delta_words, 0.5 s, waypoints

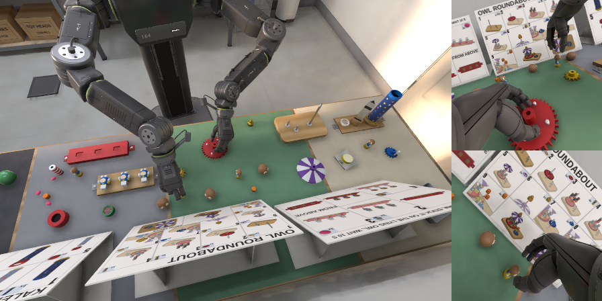R -130 652 237, 0 100 0, 30 0 -96, 36, tips 12 15 104, 20 63 105, 5 64 105, -8 34 56, -18 32 50. L -25 701 426, -39 91 -15, -37 0 93, 35, tips 12 -16 104, 20 -63 105, 5 -63 105, -8 -34 55, -18 -33 50. Base. Camera 726, 2 87 50, 100 -3 0

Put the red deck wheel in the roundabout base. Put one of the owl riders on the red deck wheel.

R down 33 near 3 open 1t500500500i500500500m500500500r501500500l500500500 L right 1 near 1 open 1t500500500i500500500m500500500r500500500l500500500
